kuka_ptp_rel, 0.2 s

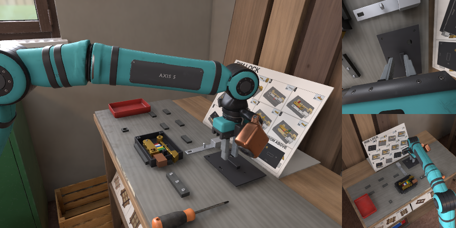R joints 14 25 75 0 80 74, 876 -206 68, 0 0 -100, 100 4 0, 27. Camera 464 -708 478, 37 84 -41, 92 -40 0

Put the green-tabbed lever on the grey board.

PTP_REL {A1 -1.23, A2 -3.38, A3 4.09, A4 0.05, A5 -0.65, A6 1.24}
GRIP(31.7)
